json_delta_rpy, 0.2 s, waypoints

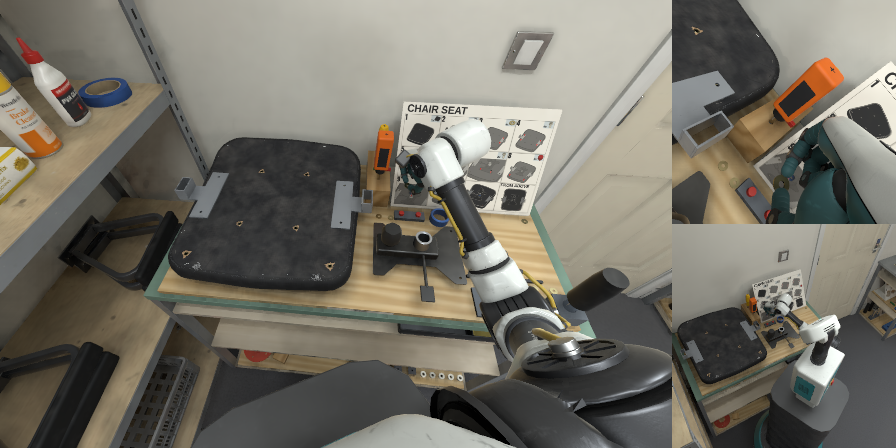R 503 -383 177, 0 0 -100, 100 -8 0, 5, tips 17 32 107, 19 58 108, 7 44 67, -10 41 60, -21 40 54. Base. Head -20 50. Camera 73 -31 677, 59 -22 -78, -34 -94 0

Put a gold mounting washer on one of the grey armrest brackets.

{"arm": {"position": {"x": 0.2, "y": 0.5, "z": 0.4}, "grip": 0.01, "thumb": {"thumb_x": -0.5, "thumb_y": 1.9, "thumb_z": -1.4}, "index": {"index_x": 0.6, "index_y": -3.5, "index_z": -1.9}, "middle": {"middle_x": 0.0, "middle_y": 0.0, "middle_z": -0.5}, "ring": {"ring_x": -0.1, "ring_y": 0.2, "ring_z": -0.4}, "little": {"little_x": 0.4, "little_y": 0.0, "little_z": 0.0}}, "base": {"forward": 0.0, "left": -0.1, "turn_left": 0.0}}
